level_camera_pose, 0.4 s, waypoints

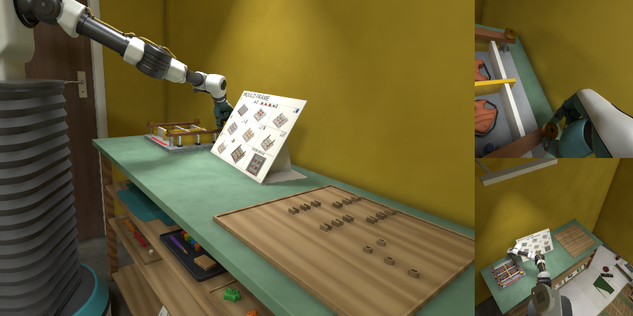R -67 252 1436, 1 100 -1, 30 0 96, 9, tips 15 30 124, 15 65 125, 6 44 66, -10 40 58, -21 39 53. Base. Camera 1126, 1 27 96, 100 -5 0
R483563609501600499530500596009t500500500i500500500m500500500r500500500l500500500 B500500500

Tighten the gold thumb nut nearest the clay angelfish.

R483563609500600499543501590000t503535484i507465483m500501496r499502498l500501498
